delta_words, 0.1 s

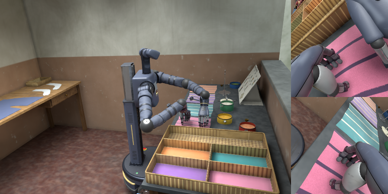R 228 836 1651, 0 100 0, 33 0 94, 46, tips 15 16 124, 21 75 125, 4 79 125, -12 76 122, -28 78 109. L 358 836 1591, 0 100 0, 33 0 95, 45, tips 15 -17 124, 21 -78 125, 4 -76 125, -12 -76 122, -28 -77 109. Base. Camera 1630, -3 34 94, 100 8 0

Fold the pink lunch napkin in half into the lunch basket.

R down 3 near 1 tipaway 0 close 5t501508499i500497500m500497500r500496500l500497500 L right 1 down 2 away 1 tipaway 0 close 4t500492498i500506499m500501500r500504500l500503500
